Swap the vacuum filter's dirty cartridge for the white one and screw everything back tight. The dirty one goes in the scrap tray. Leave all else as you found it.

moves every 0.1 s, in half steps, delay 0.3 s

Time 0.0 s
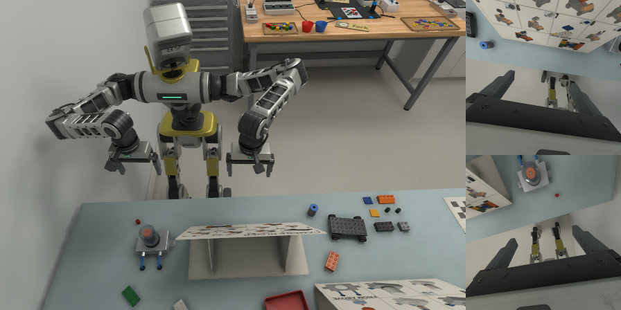C551 R425671371500600500400500503110e365643400 L513669367500600500400500503110e549619430

hold
R500494500 L500494500
R500480500e500482500 L500480500e500482500
R500464500e500464500 L500464500e500464500
R500456500e500456500 L500454500e500456500
R500454500e500456500 L500454500e499456501
R500458500e500458500 L500460500e500458500
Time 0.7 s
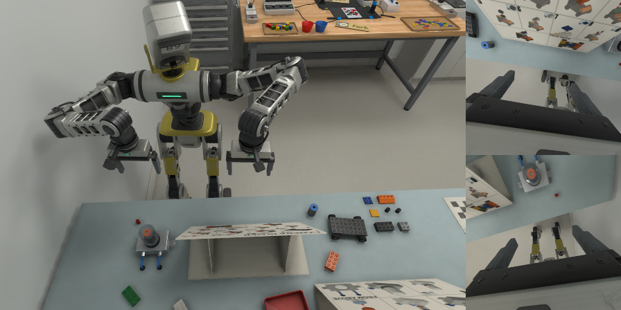C551 R425668371500600500400500503110e365641400 L513666367500600500400500503110e549618430

R500472500e497468500 L500472500e501466499
R500490500 Le501482499
hold
hold
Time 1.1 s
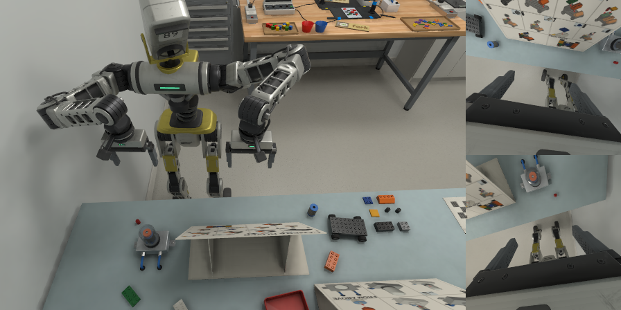C551 R425658371500600500400500503110e365632400 L513656367500600500400500503110e549608430

hold
hold
B499500502
B496500511
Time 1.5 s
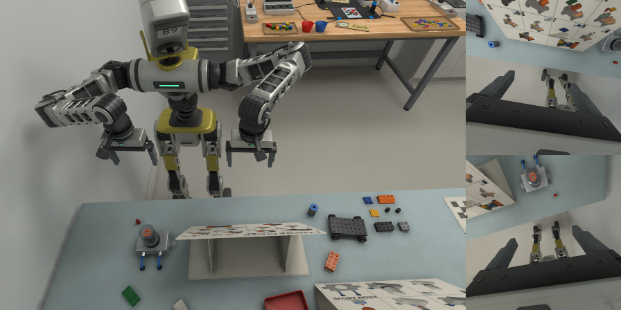C551 R425658371500600500400500503110e365630400 L513656367500600500400500503110e549606430

B492500527
R503498503 L503498503 B486499543
L504498504 B482499555
R503498503 B479499562
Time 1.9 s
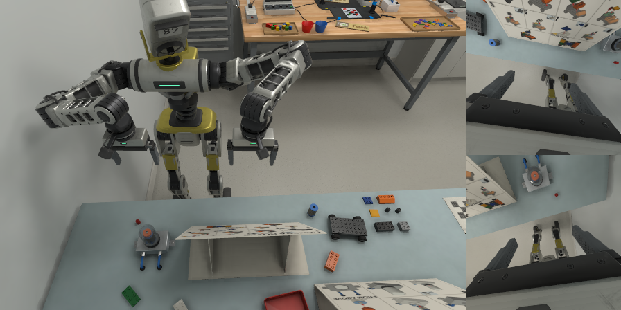C551 R428658372500600500400500501110e366630400 L516656370500600500400500501110e549606432

L501500501 B479499564
B481499559
B485499548
B489499533
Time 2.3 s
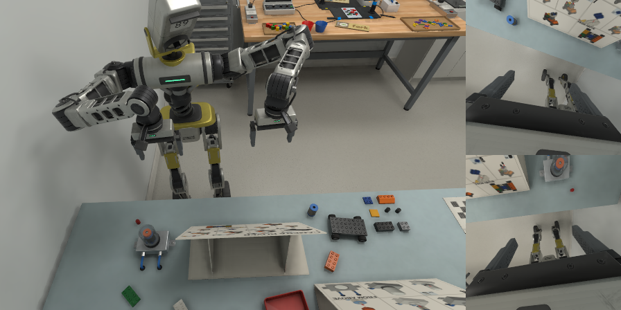C551 R447658380500600500401500483110e380630396 L534656393500600500401500483110e556606457

R497502497 L497500497 B495500516
L496500496
R497502497
hold
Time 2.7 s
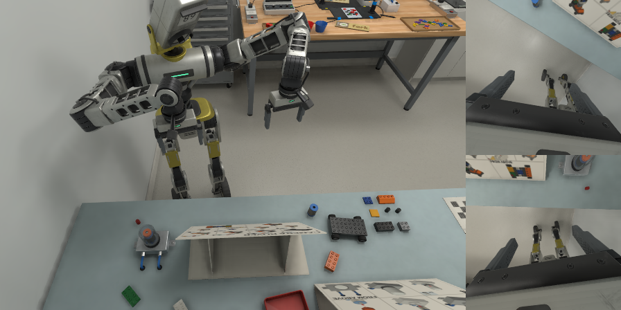C551 R460658388500600500404500471110e393629395 L545656412500600500404500470110e558606482

hold
hold
hold
hold
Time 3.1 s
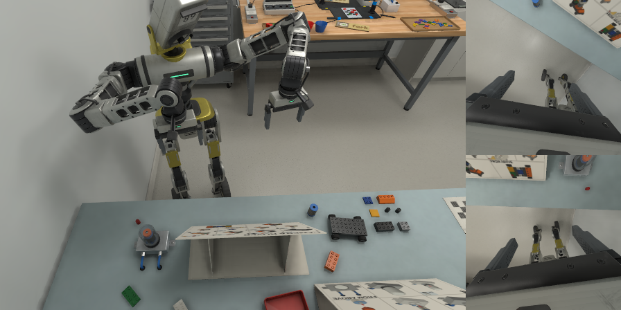C551 R459658387500600500404500471110e393630395 L544656411500600500404500471110e558606482

hold
R497504494500524500500e490482504
R495510488500552500500e477456510
R489514483500576500500e474450513
R487518480500594500500e478472509
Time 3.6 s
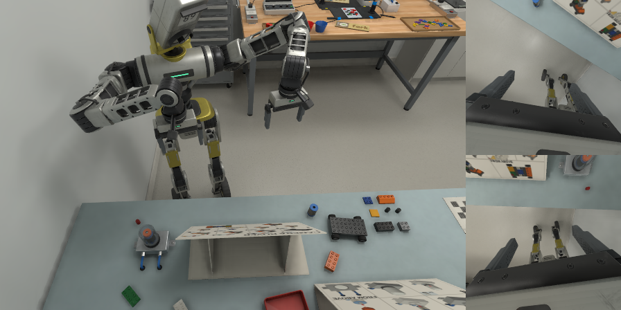C551 R459658387500600500404500473110e393630395 L544656412500600500404500470110e557606482

R484520477500602500500e484490504
R485520475500602500500
R485518475500602500500
R485520475500604500500
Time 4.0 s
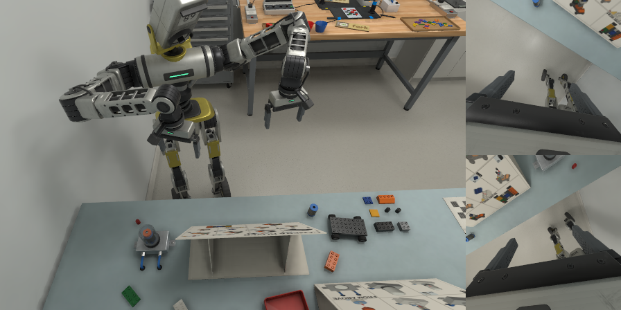C551 R457662383500600500406500534110e388621397 L544656412500600500404500470110e558606482

R484520474500604500500
R484520474500602500500
R483522472500602500500
R483522472500602500472
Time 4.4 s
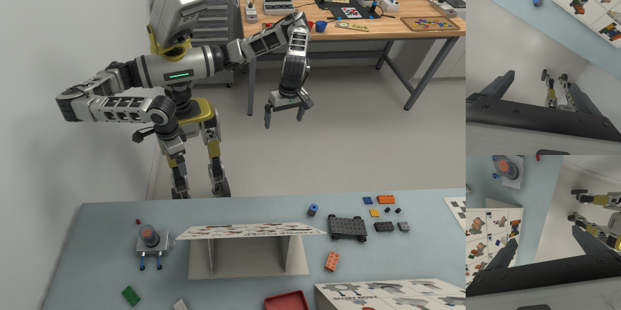C551 R454666378500600500459500591110e386622397 L544656412500600500404500470110e558606482

R483522472501602501500e491496502
R481522471500604503500
R480522469499604501500
R480522469500602500500
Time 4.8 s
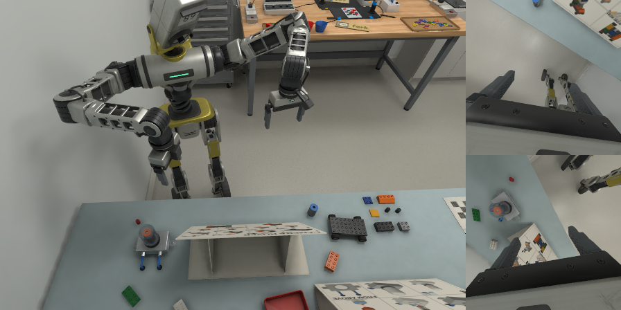C551 R450671371500600501536499593083e383623397 L544656412500600500404500470110e558606482

R479522468501602501500
R479522468500604503500
R477524467499602501500
R475524464499602501500
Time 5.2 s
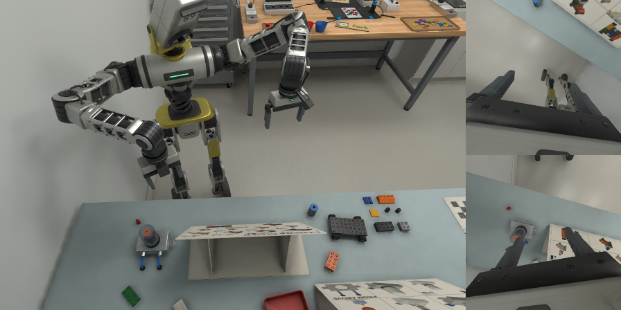C551 R446676364500600502592500540082e382623397 L544656412500600500404500470110e558606482

R473524462499604501500
R472524461499602501500e500502500
R471526459499602501500e501504499
R471528459499602501500e503508497
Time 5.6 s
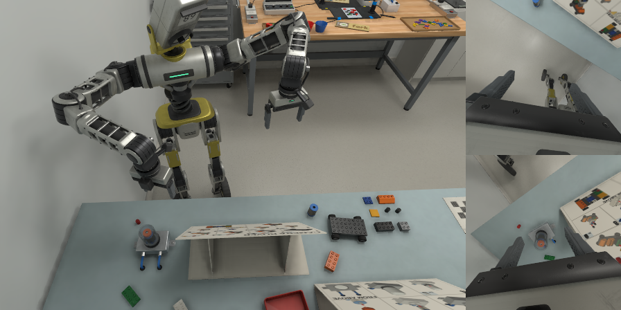C551 R440681356500600502593501462082e381624397 L544656412500600500404500470110e558606482

R468532459500602500500
R465534456500602500500
R465540453499602501500
R468548456499598501500
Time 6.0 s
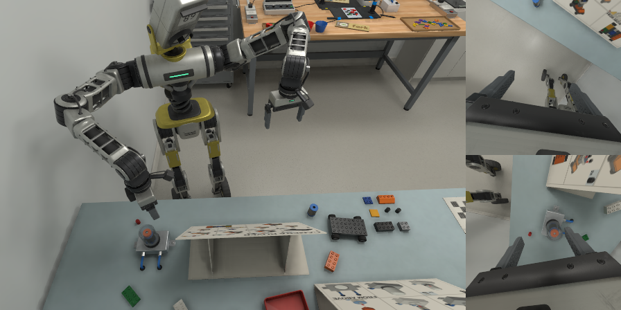C551 R433687347500600501539501408082e381626396 L544656412500600500404500470110e557606482

R476546468497578500500
R485538481497556500500
R492522491500530500500
hold
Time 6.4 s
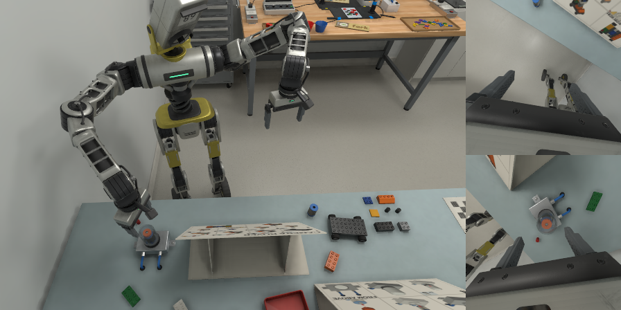C551 R426697338500600501465501406082e383631395 L544656412500600500404500470110e557606482

hold
hold
hold
hold
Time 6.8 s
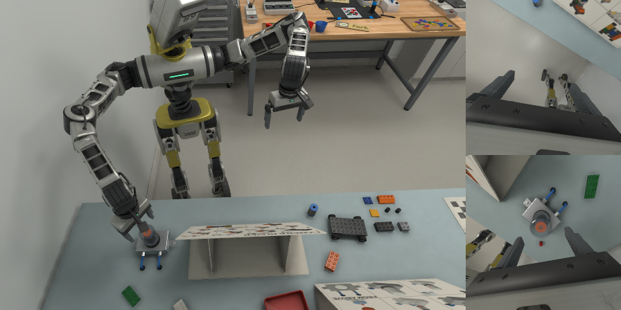C551 R424701336500600500448501415082e384634394 L544656412500600500404500470110e558606482

hold
R504518502
R507540505
R506558503
R501568501
R500566500
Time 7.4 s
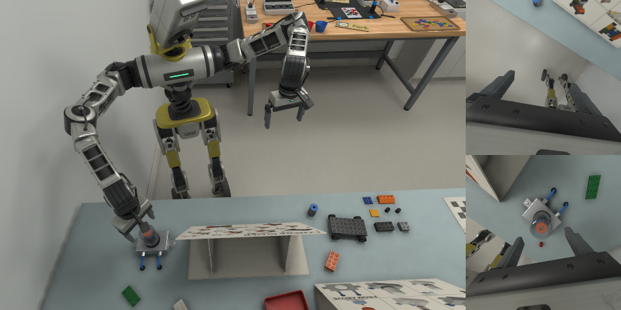C551 R425703336500600500448500415082e384635394 L544656412500600500404500470110e557606482

R501556501
R501540501
R500526500
R500512500
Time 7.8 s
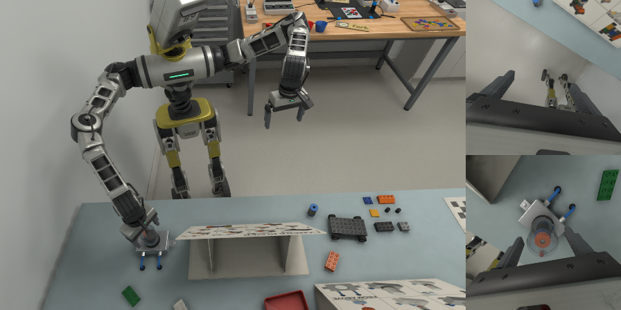C551 R425717337500600501448501415082e386642393 L544656412500600500404500470110e557606482

hold
hold
R500500500500500500460
hold
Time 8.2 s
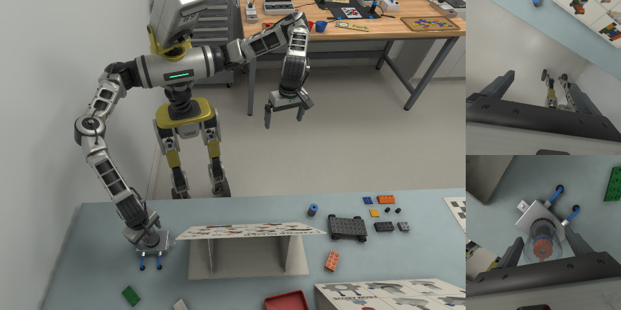C551 R426722337500600500448500415082e387645393 L544656412500600500404500470110e557606482

hold
hold
R500500500500492500500
R500500500500456500500
R500500500500414500500
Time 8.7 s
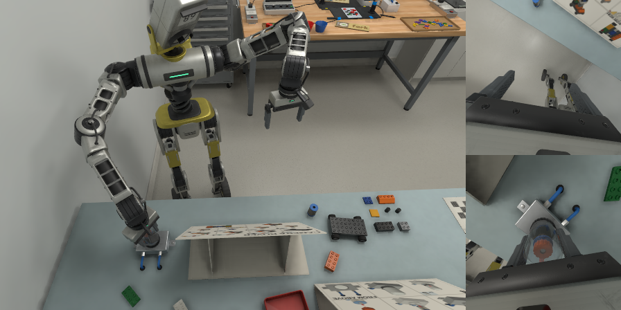C551 R425722337500600500448500415055e387645393 L544656412500600500404500470110e557606482

R501498501500396500500
R501500501500394500500
R501500501500394500500
R501500501500394500500
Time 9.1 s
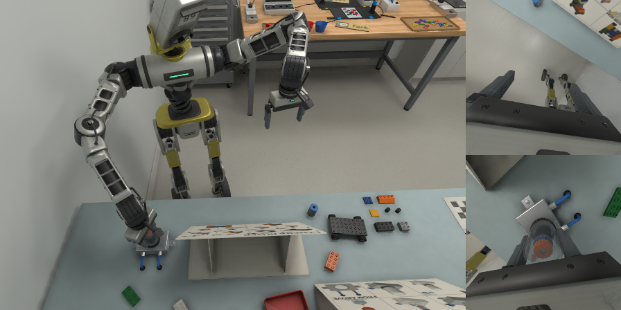C551 R425722337500600500479500402055e386646393 L544656412500600500404500470110e557606482

R501500504500394500500
R501500504500394500500
R501500504500394500500e496498501
R501500504500394500500
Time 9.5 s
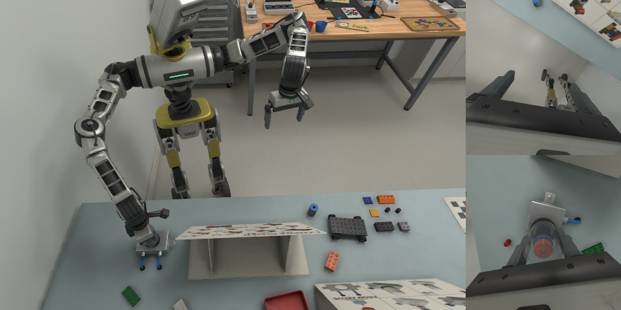C551 R426722336500600500556500417055e386647393 L544656411500600500404500470110e557606482

R500500506500394500500
R500500506500394500500
R500500506500396500500
R497500506500396500500
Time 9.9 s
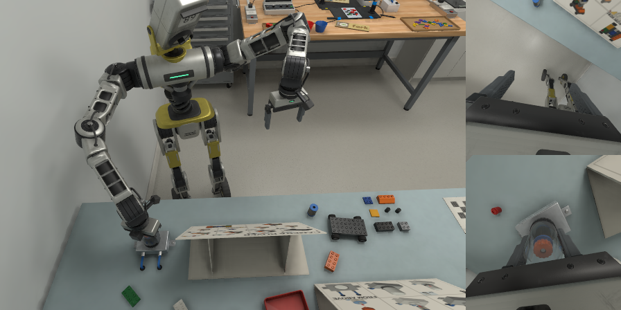C551 R426722336500600500599500484055e386648393 L544656411500600500404500470110e557606482

R497500506500394500500
R497500506500394500500
R497500506500394500500
R496500504500394500500
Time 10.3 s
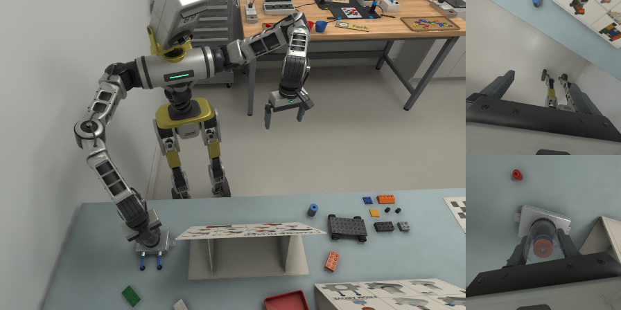C551 R427722336500600500580500560055e385649393 L544656411500600500404500470110e557606482

R496500504500396500500e499494499
R494500503500396500500
R494500503500394500500
R496500501500394500500
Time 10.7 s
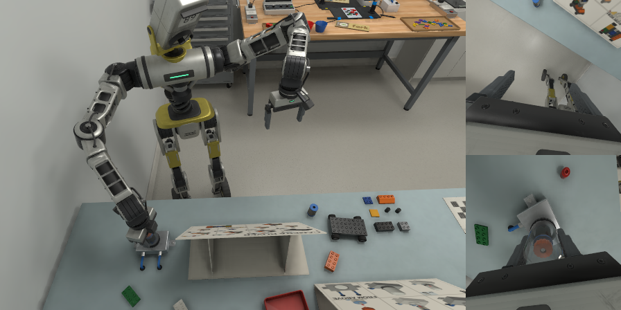C551 R427722337500600500512500599055e385650393 L544656411500600500404500470110e557606482

R496500501500396500500
R494500500500396500500
R496500498500394500500
R496500498500394500500
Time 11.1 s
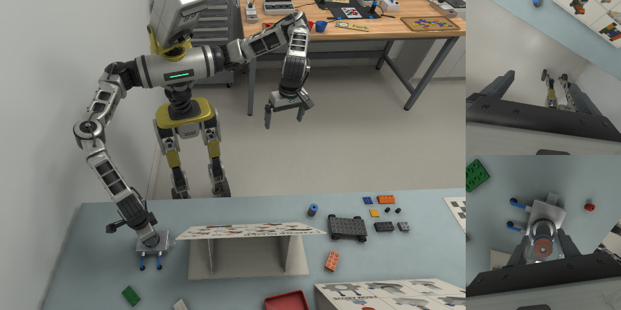C551 R426722337500600500436500577055e385649394 L544656412500600500404500470110e558606482

R496500498500396500500
R499500499500404500500
R499500499500440500500
R499500499500478500500
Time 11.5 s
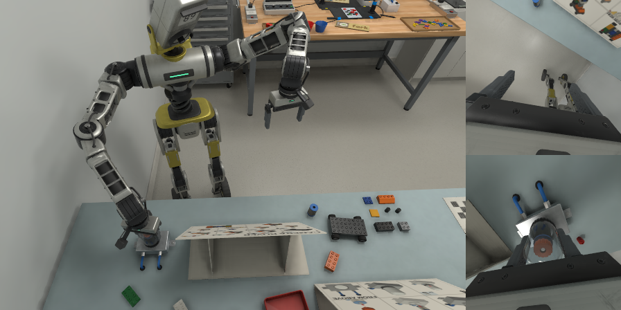C551 R426722337500600500400500507055e384650394 L544656412500600500404500470110e558606482

hold
hold
R500500497500548500524
R500500497500594500500
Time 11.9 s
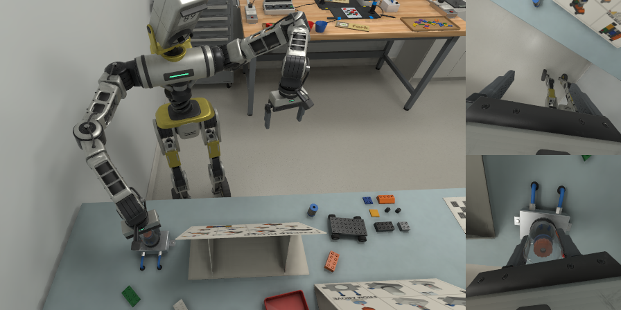C551 R426722337500600500408500461055e384651394 L544656412500600500404500470110e558606482

R499500499500608500500
R501500501500608500500
R501500501500610500500
R501500501500610500500e500492500
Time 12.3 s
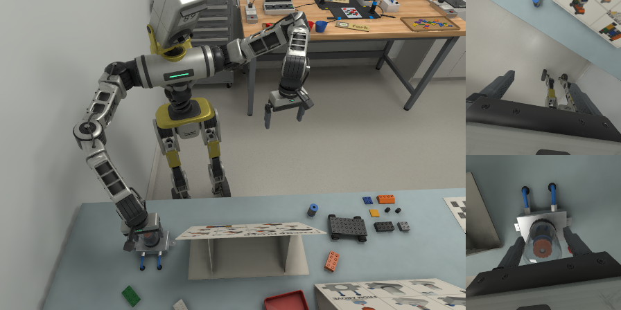C551 R426722337500600500400500495079e384651394 L544656412500600500404500470110e558606482

R500500500500608500500
R500500500500608500500
R500500500500608500500
R500500500500608500500
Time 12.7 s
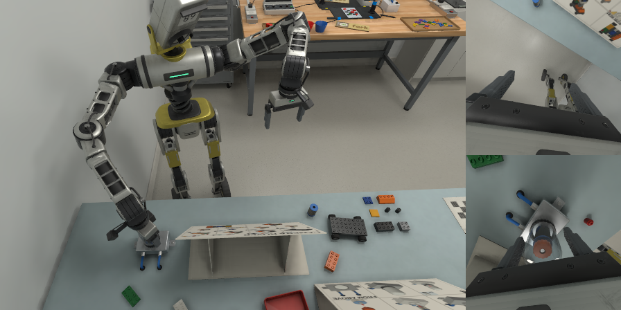C551 R426722337500600500429500571079e384650394 L544656412500600500404500470110e557606482

R500500500500610500500
R500500500500610500500
R500500500500608500500
R500498500500608500500e504488499
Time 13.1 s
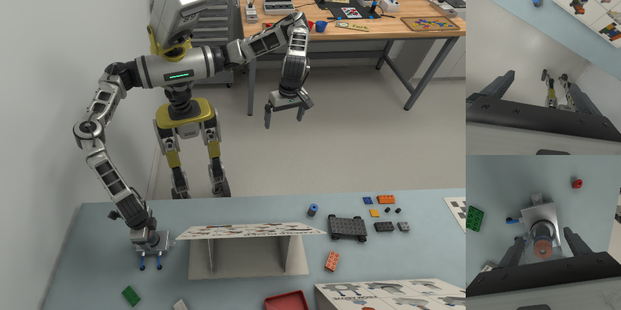C551 R426722337500600500505500600079e385649393 L544656412500600500404500470110e557606482

R500498500500608500500
R500500500500610500500
R499502501500610500500
R500500500500608500500
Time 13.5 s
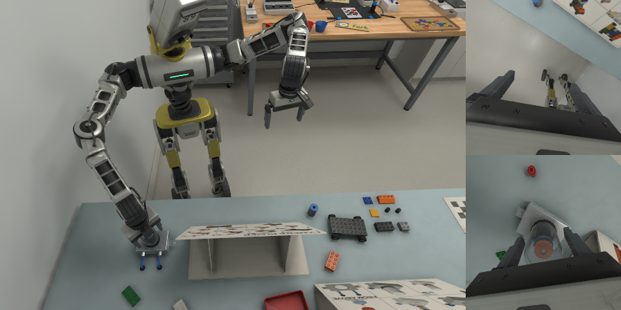C551 R426722337500600500577500563079e385648393 L544656412500600500404500471110e557606482

R500500500500608500500
R500500500500594500463
R500500500500516500500
R499498499500434500500
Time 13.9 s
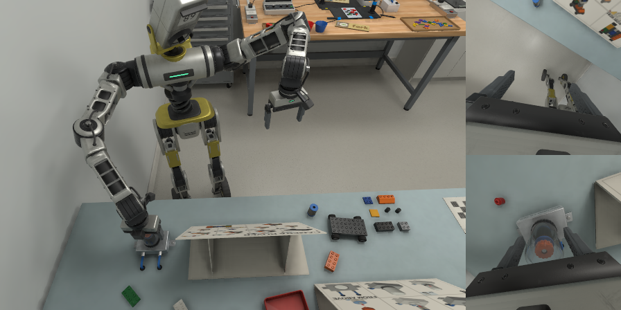C551 R426722337500600500599500485079e385647393 L544656412500600500404500470110e558605482

R497498500500396500500
R497498500500390500500
R497498500500390500500
R499498501500390500500
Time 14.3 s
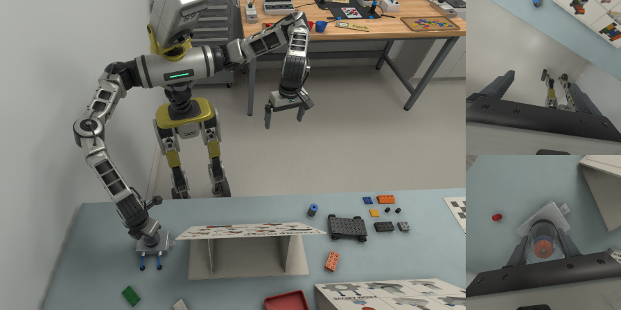C551 R426722337500600500596500471055e385647393 L544656412500600500404500470110e558605482

R499498501500392500500
R500498500500392500500
R499498501500390500500
R499498501500390500500
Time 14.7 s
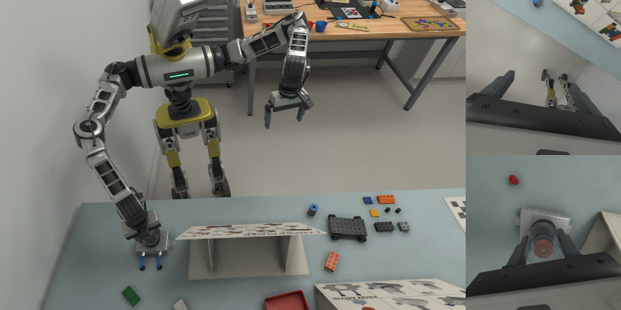C551 R426722337500600500586500552055e385648393 L544656412500600500404500470110e558605482

R499498501500392500500
R499498501500392500500e499494501
R499498501500390500500
R500498503500390500500
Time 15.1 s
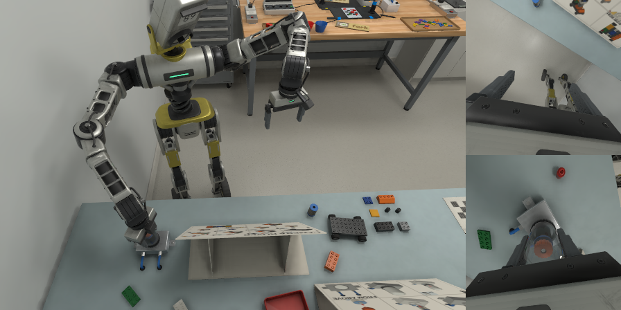C551 R426722337500600500519500598055e385649394 L544656411500600500404500470110e558605482

R500498503500392500500
R500498503500390500500
R500498503500390500500
R500498503500392500500
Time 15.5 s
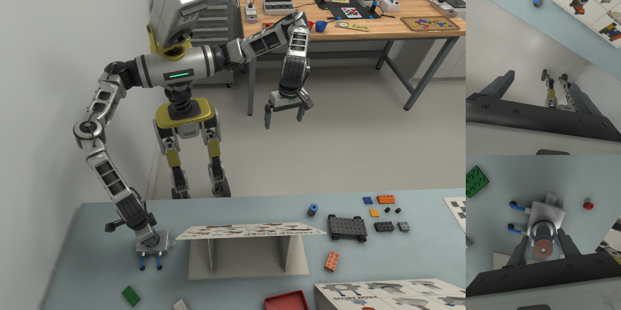C551 R426722337500600500440500580055e385649393 L544656411500600500404500470110e558605482

R500498503500392500500
R498498504500398500500
R498498504500436500500
R498498504501478499500
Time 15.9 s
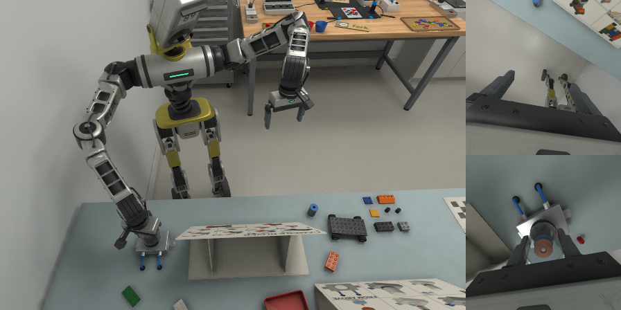C551 R426721337500600500400500509055e385650394 L544656411500600500404500470110e558605482

hold
hold
R498498504500544500524
R498498504500586500500
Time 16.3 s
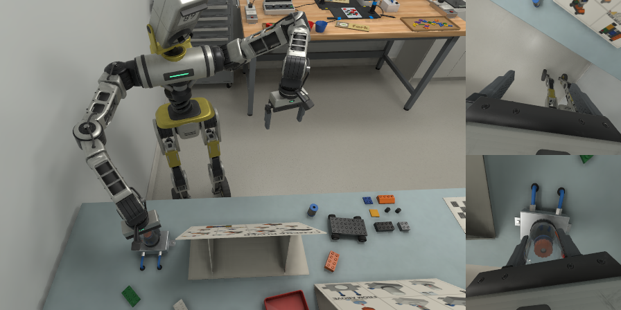C551 R426721337500600500408500461055e384650394 L544656411500600500404500470110e558605482

R500498500500600497500
R500502500501600499500
R500502500500598500500e501494499
R500500500500598500500
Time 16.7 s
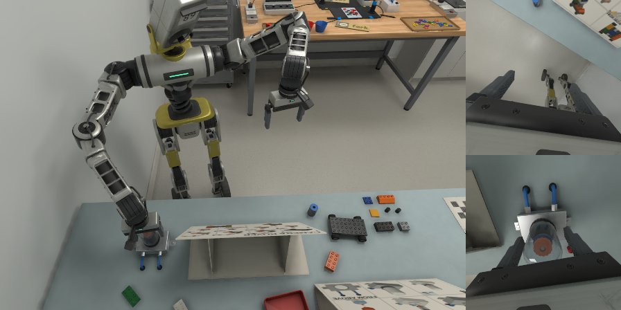C551 R426721337500600499400500492079e384650394 L544656412500600500404500470110e558605482

R500498500500600500500
R500500500500600500500
R500500500500600500500
R500500500500600500500
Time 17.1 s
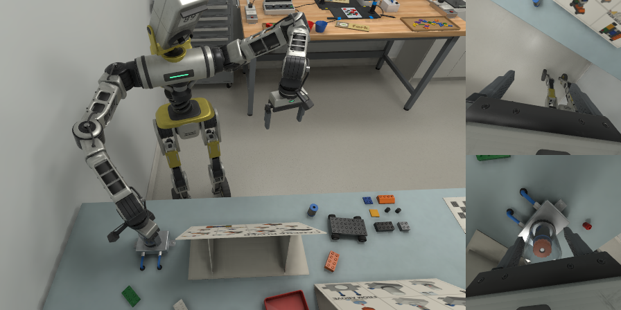C551 R426721337500600500422500563079e384649394 L544656412500600500404500470110e557606482

R500500500500598500500
R501500499500598500500
R501500499500600500500
R501500501500600500500e503488500
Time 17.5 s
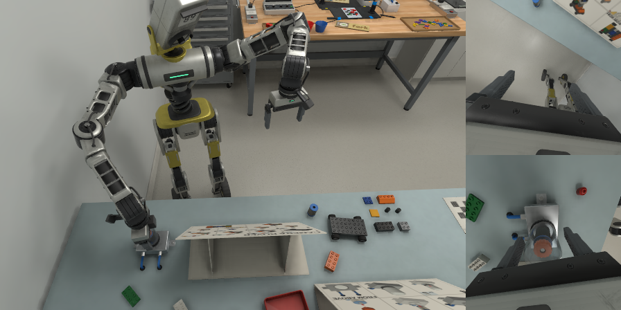C551 R426721337500600500488500599079e384649393 L544656412500600500404500470110e557606482

R500500500500598500500
R500500500500598500500
R499502501500600500500
R499500499500600500500
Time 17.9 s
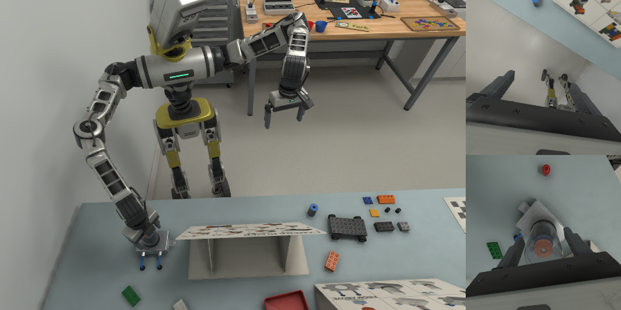C551 R426721337500600500560500580079e385648393 L544656412500600500404500471110e557605482

R500500500500598500500
R501500501500584500463
R500500500500514500500
R499498499500440500500
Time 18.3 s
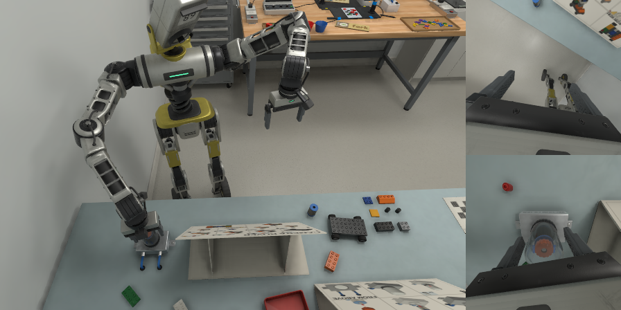C551 R426721337500600500599500517079e385647393 L544656412500600500404500470110e558605482

R497498500499406501500
R499498499499400501500
R499498499500400500500
R500498500500400500500
